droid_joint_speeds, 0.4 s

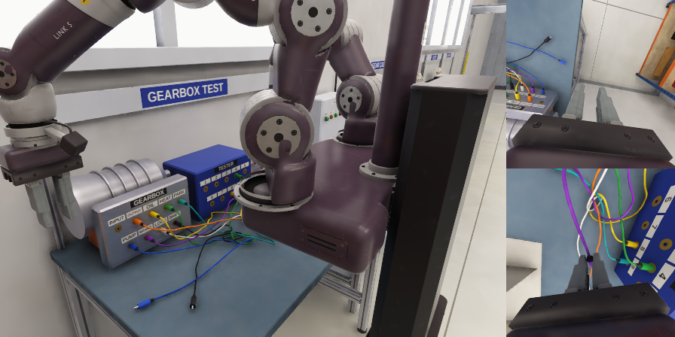R joints 14 35 35 104 -49 -6 101, 402 -253 978, 17 4 -99, 89 41 17, 13. L joints 41 -14 71 68 0 55 -40, 329 422 1176, 0 0 -100, -1 100 0, 25. Torso joints 892. Base. Camera -204 577 1431, 58 -73 -36, -78 -62 0

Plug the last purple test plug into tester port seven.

[-0.08, -0.30, 0.59, -0.35, 0.14, -0.26, -0.69, 1.00, 0.00, 0.00, 0.00, 0.00, 0.00, 0.00, 0.00, 0.73, 0.000, 0.000, 0.000, 0.000]
